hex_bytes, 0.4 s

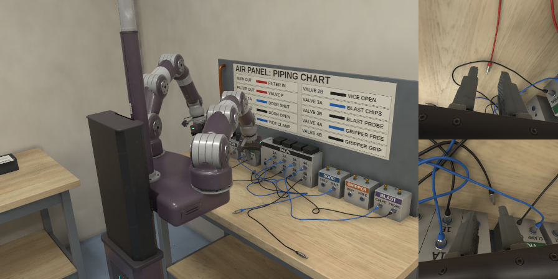R 163 711 1695, 14 94 32, -91 0 41, 32. L -55 663 1741, 18 97 -18, 68 1 73, 32. Base. Camera 802, -2 34 94, 100 6 0

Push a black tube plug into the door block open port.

8328568FD7CA7F97A9A97800800800800800800A97800800800
